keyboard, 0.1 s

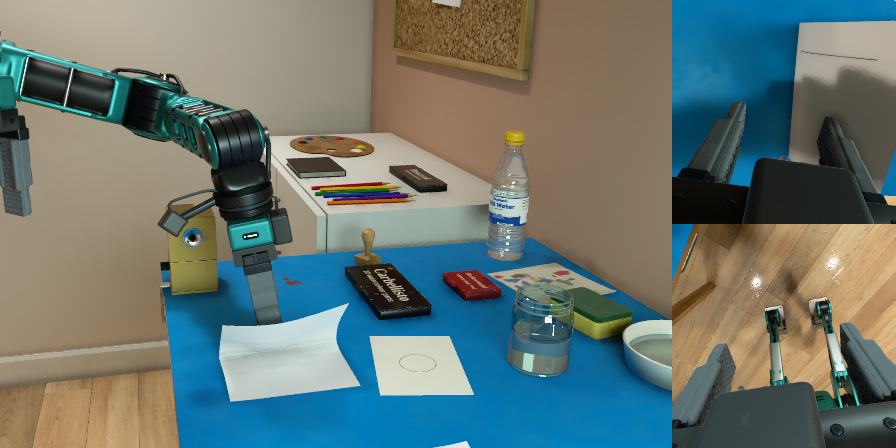R -332 188 625, 0 100 0, -50 0 -87, 94. L -80 355 816, 18 98 3, 14 1 -99, 65. Camera 415, 0 29 96, 100 -2 0

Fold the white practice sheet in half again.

L> a2 w1 i1 e12 j2 z18
